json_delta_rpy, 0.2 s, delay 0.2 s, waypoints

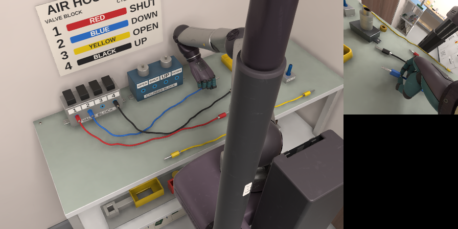R 570 -218 15, 2 -13 -99, -100 -8 -1, 0, tips 18 35 106, 19 55 108, 7 44 63, -10 41 57, -22 41 52. Base. Camera -266 365 964, 60 -30 -74, -47 -88 -3

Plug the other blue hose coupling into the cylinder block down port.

{"arm": {"position": {"x": -12.0, "y": 9.3, "z": 31.0}, "rotation": {"roll": 1.5, "pitch": -0.9, "yaw": 20.2}, "thumb": {"thumb_x": 0.8, "thumb_y": 10.1, "thumb_z": -5.0}, "index": {"index_x": 1.7, "index_y": -9.0, "index_z": -5.0}, "middle": {"middle_x": 0.0, "middle_y": 0.2, "middle_z": -0.3}, "ring": {"ring_x": -0.4, "ring_y": 2.4, "ring_z": -1.4}, "little": {"little_x": 0.5, "little_y": -0.5, "little_z": 0.2}}, "base": {"forward": -0.1, "left": 0.1, "turn_left": 0.0}}
